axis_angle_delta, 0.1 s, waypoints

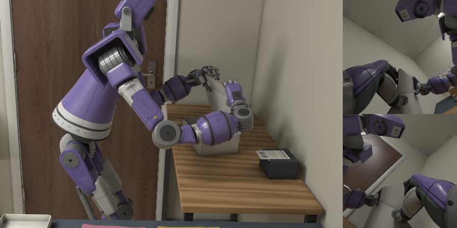R 481 -22 250, -5 94 -34, -13 34 93, 42, tips 15 18 125, 21 75 126, 4 75 125, -12 76 121. L 432 137 247, 29 -89 -34, -7 34 -94, 42, tips 15 -18 124, 20 -75 126, 4 -75 126, -13 -76 122. Base. Camera 222 -1705 748, 2 94 -33, 100 0 6

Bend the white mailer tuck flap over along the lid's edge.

right position: -0.4 -0.2 -0.3; gripper: 4.2; thumb: 0.0 0.0 0.0; index: -0.1 0.0 0.0; middle: 0.0 0.0 0.0; ring: 0.0 0.0 0.0
left position: 0.6 -0.2 -0.1; rotation: 0.11 -0.57 -0.81 4.1; thumb: 0.0 0.0 0.0; index: 0.0 0.0 0.0; middle: 0.0 0.0 0.0; ring: 0.0 0.0 0.0
base: 0.0 0.0 0.0
